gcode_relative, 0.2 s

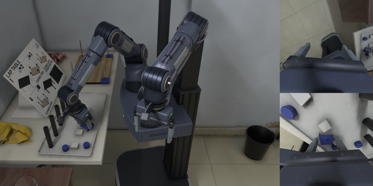R 376 97 39, -19 -20 -96, 72 -69 0, 59. L 124 449 268, 0 0 -100, 78 -62 0, 110. Base. Camera 303 1082 918, -16 -79 -59, -98 20 0

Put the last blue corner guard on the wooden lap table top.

T1 G91 G1 X-0.9 Y-0.1 Z-8.0
